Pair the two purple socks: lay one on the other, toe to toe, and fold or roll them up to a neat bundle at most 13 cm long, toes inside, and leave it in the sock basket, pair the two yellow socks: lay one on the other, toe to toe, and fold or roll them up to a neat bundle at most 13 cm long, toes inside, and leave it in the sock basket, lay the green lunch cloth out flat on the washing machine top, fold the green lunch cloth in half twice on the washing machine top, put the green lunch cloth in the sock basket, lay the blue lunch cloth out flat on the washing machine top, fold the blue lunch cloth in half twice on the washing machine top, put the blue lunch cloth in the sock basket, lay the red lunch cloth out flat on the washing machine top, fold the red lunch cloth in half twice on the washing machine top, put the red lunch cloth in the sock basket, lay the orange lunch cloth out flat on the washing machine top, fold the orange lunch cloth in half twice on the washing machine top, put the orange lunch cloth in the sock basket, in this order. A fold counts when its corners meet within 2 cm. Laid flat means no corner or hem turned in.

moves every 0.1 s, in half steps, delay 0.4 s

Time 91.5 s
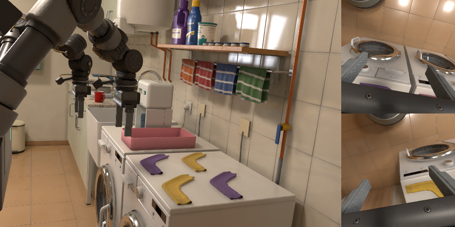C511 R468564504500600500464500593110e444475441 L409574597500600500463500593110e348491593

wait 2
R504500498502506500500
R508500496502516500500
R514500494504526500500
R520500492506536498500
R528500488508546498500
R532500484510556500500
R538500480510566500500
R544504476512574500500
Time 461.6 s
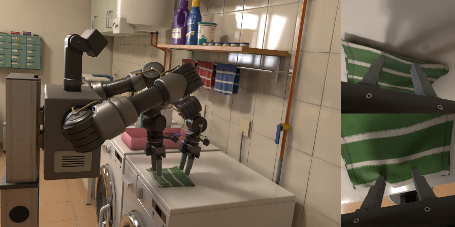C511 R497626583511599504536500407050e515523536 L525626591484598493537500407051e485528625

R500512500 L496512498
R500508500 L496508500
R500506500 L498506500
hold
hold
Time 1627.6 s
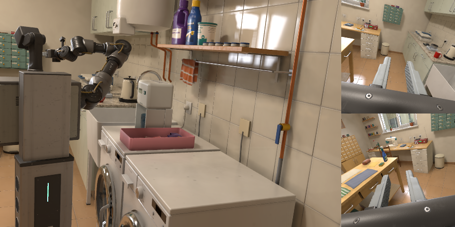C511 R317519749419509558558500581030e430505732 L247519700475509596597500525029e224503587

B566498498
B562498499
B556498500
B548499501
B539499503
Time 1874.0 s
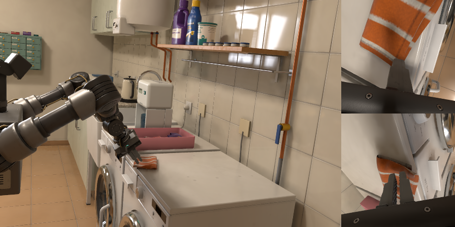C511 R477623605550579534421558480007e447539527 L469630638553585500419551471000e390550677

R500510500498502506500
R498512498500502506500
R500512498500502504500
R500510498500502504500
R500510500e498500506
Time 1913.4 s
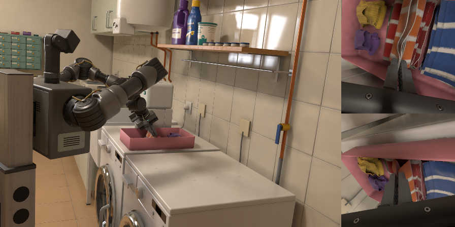C511 R489613691546580538422557473004e484523622 L478613722559581502422557473004e379534725

R490508496 L490508496500500502500
R488510496500500502500 L490508496
R488508496 L488508496498500504500
R488508494498500504500 L488508496
R488508494 L488508496
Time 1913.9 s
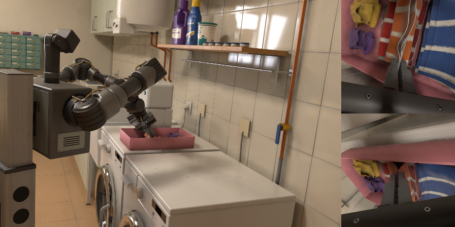C511 R486616690545581537422556473004e483524624 L475616721558582501422556473004e377534726

R490508496498500504500 L488508496500500502500
R490508496 L490508496500500504500
R492506496 L492506496
R492506496500500502500 L492506496
R492506498 L492506498498500502500
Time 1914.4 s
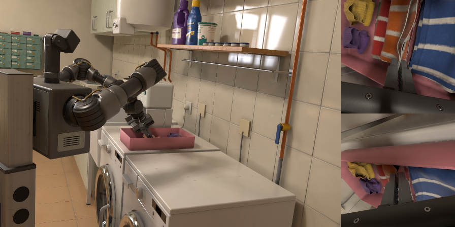C511 R483618689543582537421554472004e482525624 L472618720556583501421554473004e376535727

R492506498 L492506498
R494506498500500502500 L494506498
R494506496 L494506496500500502500
R496506496 L496506498
R496504498498500502500 L496504498
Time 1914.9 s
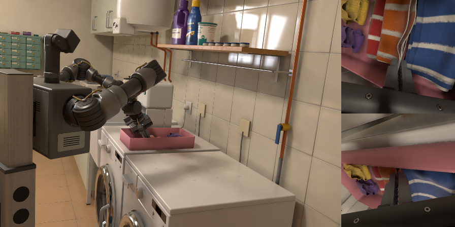C511 R481620689542583536420553472004e482526625 L470619719555584500419552472004e376535728

hold
R498500500
hold
hold
hold
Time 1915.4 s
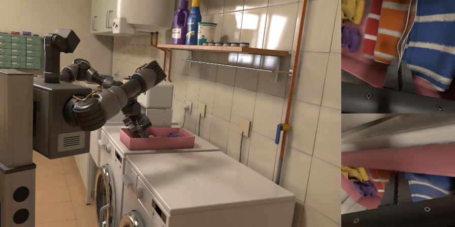C511 R480621688541584536419551472004e482527625 L469621719554584500419552472004e375536728

R500500500500500500510 L500500500500500500510
R500500500500500500504 L498500500500500500503
R500500500500500500506 L498500500500500500505
hold
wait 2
R500500500500500500504 L500498500500500500506
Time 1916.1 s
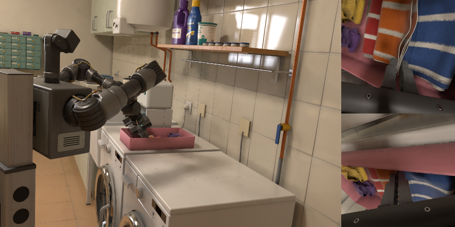C511 R480621688541584536419551472006e482527625 L469621719554584500419552472014e375536728

hold
hold
hold
hold
hold
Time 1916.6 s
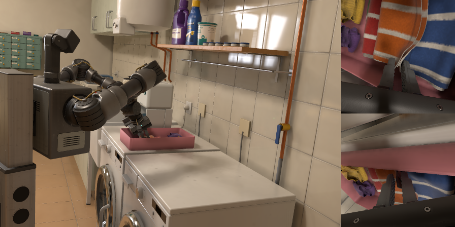C511 R480621688541584536419551472013e482527625 L469621719554584500419552472015e375536728

R500498498
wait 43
R500500500500500500506 L500500498500500500505
hold
hold
hold
R498498500500500500505 L500498500500500500505
hold
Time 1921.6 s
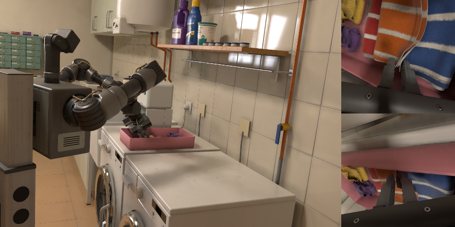C511 R480621688541584536419551472019e483527625 L469621719554584500419552472019e375535728

hold
hold
R500500500500500500505 L500500500500500500505
Le502492496
L498498500
R500498498
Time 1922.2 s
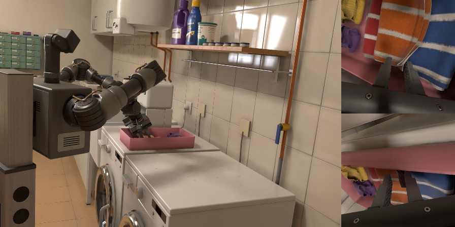C511 R480621688541584536419551472024e482526625 L469620719554584500419552472025e375535728

R498498498500500500505 L498498498500500502505
hold
L500500500500500500500
R500498500 L500500500
R500498500502500500506 L500500500500500500506
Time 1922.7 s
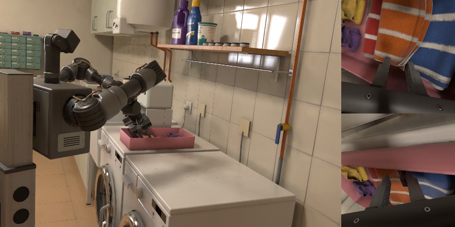C511 R480621688541584536419551472029e482526625 L469620719554584500419552472030e375534727

L498498498
hold
hold
R498498500498500500504 L500500500500500500504
hold
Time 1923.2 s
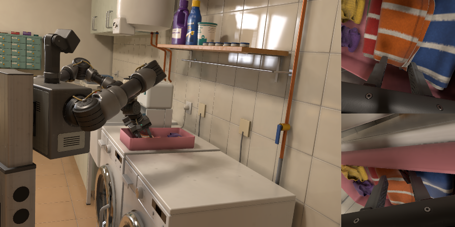C511 R479620688541584536419552472040e482526625 L468620719554584500419551472041e375534727

R498498500500500500505 L498498500500500500505
R498498498
R496498498500500500504 L498498498500500500505
R496498498 L496498498
R496498500500500502505 L496498498500500502504
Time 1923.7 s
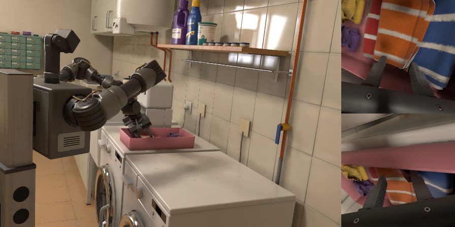C511 R479620688541584536419551472044e482526625 L468620719553585500419551472045e375534727

R496498498 L496498500
R498498498500500502505 L498498498500500502505
R498498498 L498498498
R496498500500500500504 L496498498498500500505
R496498498 L496498500
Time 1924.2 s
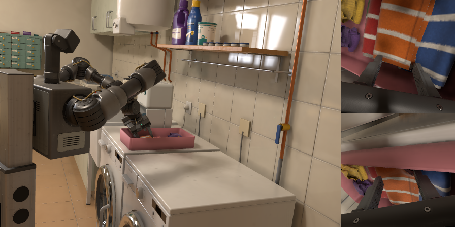C511 R478620688540584536419551472058e482526625 L467620718553585500418551472059e375533727

R496496498 L496496500500500500500
hold
R498496498 L498496498
R498496498 L498496498
R498494500500500500503 L498494500
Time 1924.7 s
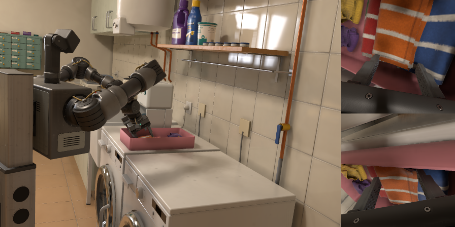C511 R478619687540584536418550472067e482525625 L467619718553585499418550472069e374533727

R498492500 L498492500
R498488500 L498488498
R498484498 L498484498
R498482498500500498500e488482498 L498480498500500498500
R498480498 L498478500502500496500
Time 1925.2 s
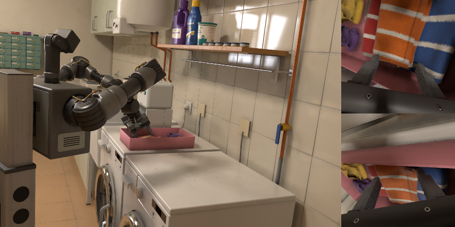C511 R477618687540584536418550472067e482525625 L466618718552585500418550472069e374532727

R498478500502500496500 L498478500
R498476500 L498476500
R498478500 L500476498500500498500
R500478498500500498500 L500478498500500496500
R498480498500500496500 L498482498
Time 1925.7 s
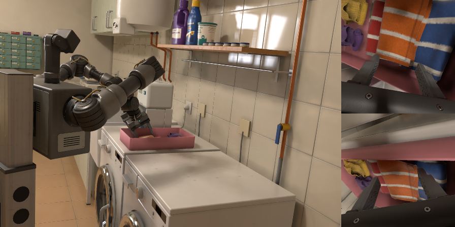C511 R477614687541584536419551472070e480520624 L466614718554584500419552472069e372529727

R498482500 L498482500502500498500
R498486500 L498486500502500498500
R502490500502500498500 L500490500
hold
R500498500
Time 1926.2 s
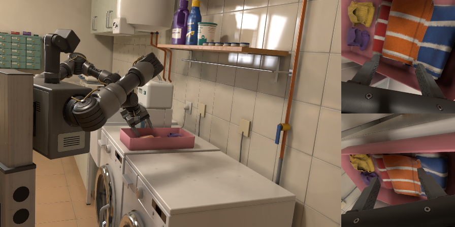C511 R476608687543583537420554472070e478517623 L465608718555583500420553472069e369527727

hold
hold
hold
R500496498500500500503 L500496498500500498506
R500490498500500500507 L498490498500500498510
R500482496500502498500 L498482498
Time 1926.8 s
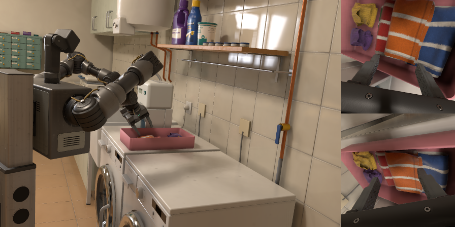C511 R476607687544582537421555473070e478516622 L465607718556583501421554473069e369526727

R500476494500500498505 L496476496500500498505
R500472492500500498500 L496472494
R500468492502500496504 L496470494502500496504
R502468492 L496468494
R502470492502500496504 L494470494502500496504
R504472490e492476486 L494472492
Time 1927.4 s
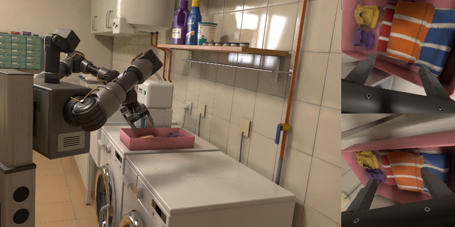C511 R476603686545581537421555473082e477513620 L465603717557582501421556473082e367524727

R502478488500500496500 L492478490502500496500
R504482486 L492480488
R506486482502498496504 L488484486500498496504
R510486478 L486484482
R512488472502496498500 L482486478502496498500
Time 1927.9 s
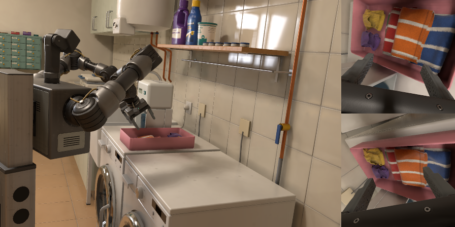C511 R477595684547580538423558474090e476508617 L463596716560580502423558474090e363520726

R512488466500494496500 L480484472502494498500
R514490462500492496504 L478484468502492496504e488476488
R514488458502492496500 L474486466502492496500e488474486
R516488456502490496500 L472486464502492496500
R518490452502490496500 L470488462502490498500
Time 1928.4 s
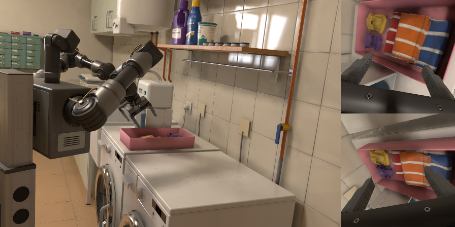C511 R479592679548578540425560473094e478505613 L460592712562579504425560473094e360518725

R518492452502490498504 L472488462502490498504
R518492452502490498500 L472488462502490496500
R518490452500490496500 L472488462500490496500
R516492454500492496500e522488454 L472490464500490498500
R514492458500492498504e520490454 L472492466502490498504
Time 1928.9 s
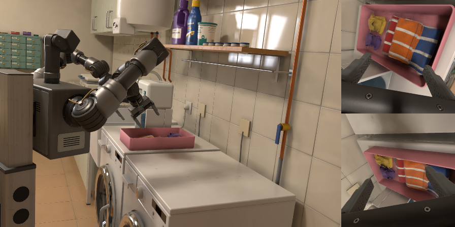C511 R483589667548575545430564468102e486501601 L453588702564576511430563468102e358510721

R514494460502492498500 L476492470502492498500
R514496464502492498500 L478492472502492498500
R512496470500494498500 L482494476
R508496476500494498504 L484496480500494500504
R506498482 L488496486e506478476
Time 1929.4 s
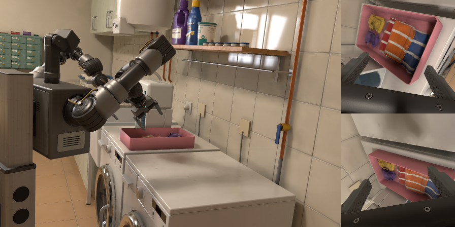C511 R487587656545574550434566463106e492499589 L446585693565574517435566463106e359503715

R504498488 L492498492500498500500
L498498496
hold
L500500500
hold
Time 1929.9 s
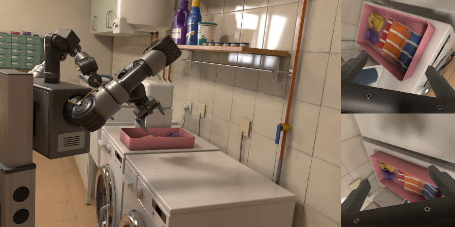C511 R489586650544573553437567460110e496500582 L442584689565573521437567460110e361498710

hold
hold
hold
hold
hold
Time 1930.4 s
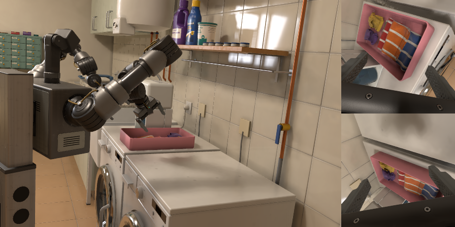C511 R489586649544573553437567460110e496500581 L442584688565573521437567460110e361497709

hold
hold
hold
hold
hold
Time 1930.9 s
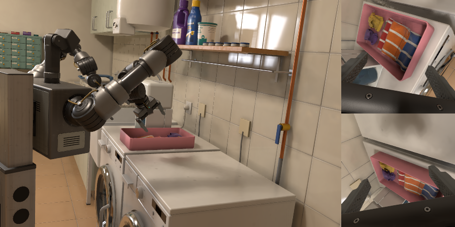C511 R489586649544573553437567460110e496500581 L442584688565573521437567460110e361497709

hold
hold
hold
hold
hold
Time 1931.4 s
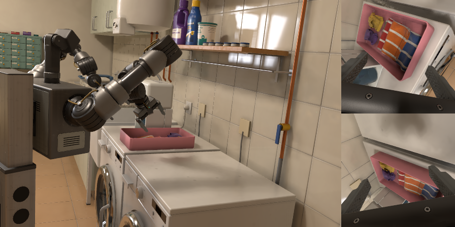C511 R489586649544573553437567460110e496500581 L442584688565573521437567460110e361497709

done
